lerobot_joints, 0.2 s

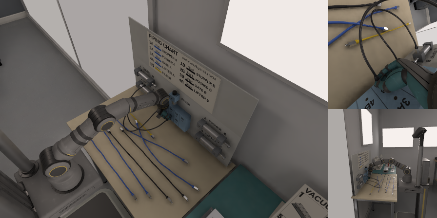R joints 10 53 11 57 2 56 -109, 639 -39 77, 35 -46 -82, -4 87 -50, 8, tips 14 30 104, 18 49 105, 3 50 105. Torso joints 568. Base. Camera 106 -616 1058, 43 49 -75, 76 -65 1
{"j1.pos": 10.4, "j2.pos": 53.3, "j3.pos": 11.1, "j4.pos": 57.0, "j5.pos": 1.7, "j6.pos": 56.0, "j7.pos": -108.9, "grip.pos": 9, "thumb_x.pos": 13.6, "thumb_y.pos": 29.5, "thumb_z.pos": 104.3, "index_x.pos": 17.8, "index_y.pos": 49.4, "index_z.pos": 104.8, "middle_x.pos": 2.8, "middle_y.pos": 50.0, "middle_z.pos": 104.9, "t1.pos": 568.0, "forward.pos": 0.0, "left.pos": 0.0, "turn_left.pos": 0.0}

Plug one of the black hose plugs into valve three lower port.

{"j1.pos": 10.2, "j2.pos": 55.1, "j3.pos": 10.9, "j4.pos": 54.0, "j5.pos": 1.5, "j6.pos": 56.8, "j7.pos": -108.9, "grip.pos": 0, "thumb_x.pos": 15.5, "thumb_y.pos": 61.3, "thumb_z.pos": 87.4, "index_x.pos": 16.3, "index_y.pos": 27.9, "index_z.pos": 94.0, "middle_x.pos": 3.6, "middle_y.pos": 38.0, "middle_z.pos": 99.0, "t1.pos": 568.0, "forward.pos": 0.1, "left.pos": -0.1, "turn_left.pos": 0.0}
